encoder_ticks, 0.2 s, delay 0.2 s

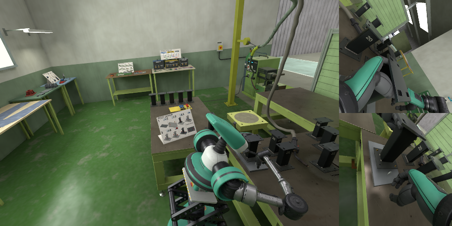R joints 102 34 -79 120 65 -69 38, 478 52 113, -1 0 -100, 65 76 0, 22, tips 15 28 124, 24 66 125, 6 65 126, -10 40 66, -21 39 60. L joints 16 36 20 117 112 -54 41, 531 225 225, 3 -99 11, -100 -2 7, 69, tips 6 -4 124, 18 -87 125, 3 -88 126, -13 -90 122, -28 -105 102. Torso joints 90. Base. Camera -235 -795 1075, 7 89 -44, 99 -12 -8
3208,2431,1150,3413,2789,1263,2482,22,15,28,124,24,66,125,6,65,126,-10,40,66,-21,39,60,2230,2455,2275,3379,3321,1433,2509,69,6,-4,124,18,-87,125,3,-88,126,-13,-90,122,-28,-105,102,90,0,0,2048

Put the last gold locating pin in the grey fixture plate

3207,2434,1150,3417,2787,1264,2484,22,15,28,124,24,66,126,6,65,126,-10,40,66,-21,39,59,2221,2449,2273,3379,3319,1432,2495,54,17,-45,118,20,-64,123,4,-77,124,-12,-83,122,-28,-103,104,91,0,0,2048
